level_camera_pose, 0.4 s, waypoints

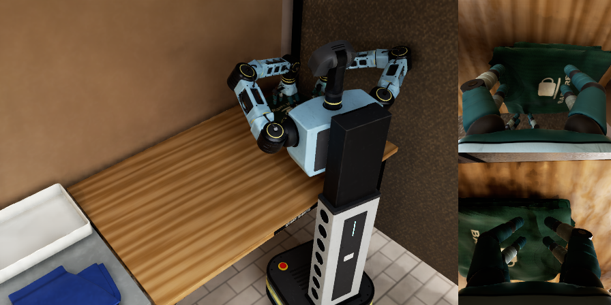R 392 1260 1881, -3 100 5, 62 6 -78, 30, tips 19 -24 131, 19 22 131, -19 22 131, -19 -22 131. L 206 1198 1775, -4 100 5, -63 -7 78, 90, tips 19 53 131, 19 -53 131, -19 -53 131, -19 54 131. Base. Camera 1364, -3 64 77, 100 4 0
R598815720497600505562506422030t500500500i500500500m500500500r500500500 L552800694496600505437493578090t500500500i500500500m500500500r500500500 B500500500

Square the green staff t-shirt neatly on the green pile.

R593804724497600504562505422067t500484500i500517500m500518500r500483500 Lr500500499
